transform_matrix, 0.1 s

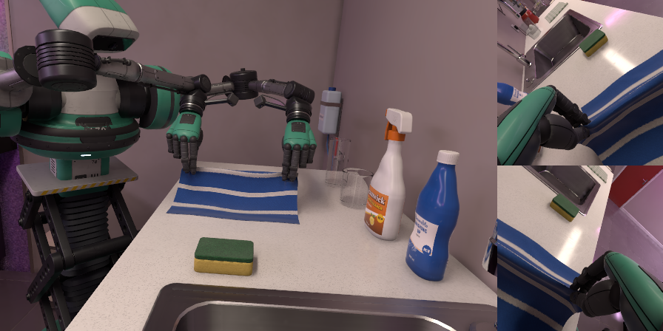R 348 138 87, 0 0 -100, 68 -74 0, 0, tips 17 39 124, 23 51 125, 6 46 125, -10 41 57, -22 42 51. L 523 306 87, 0 0 -100, -67 74 0, 0, tips 15 -39 125, 24 -48 125, 6 -48 126, -10 -43 56, -22 -42 51. Camera 1009 -329 304, -68 69 -24, 70 71 7
right matrix: 0.736 0.677 0.000 0.348 0.677 -0.736 -0.002 0.138 -0.001 0.001 -1.000 0.087; gripper: 0.000; thumb: 0.017 0.039 0.124; index: 0.023 0.051 0.125; middle: 0.006 0.046 0.125; ring: -0.010 0.041 0.057; little: -0.022 0.042 0.051
left matrix: -0.740 -0.672 0.004 0.523 -0.672 0.740 0.003 0.306 -0.005 -0.001 -1.000 0.087; gripper: 0.000; thumb: 0.015 -0.039 0.125; index: 0.024 -0.048 0.125; middle: 0.006 -0.048 0.126; ring: -0.010 -0.043 0.056; little: -0.022 -0.042 0.051

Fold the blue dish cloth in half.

right matrix: 0.735 0.678 -0.003 0.337 0.678 -0.735 -0.002 0.140 -0.003 0.000 -1.000 0.130; thumb: 0.020 0.077 0.103; index: 0.018 0.031 0.115; middle: 0.004 0.028 0.113; ring: -0.010 0.043 0.056; little: -0.021 0.042 0.051
left matrix: -0.740 -0.672 0.002 0.514 -0.672 0.740 0.003 0.306 -0.003 0.000 -1.000 0.131; thumb: 0.021 -0.080 0.102; index: 0.017 -0.029 0.115; middle: 0.004 -0.028 0.113; little: -0.021 -0.041 0.051
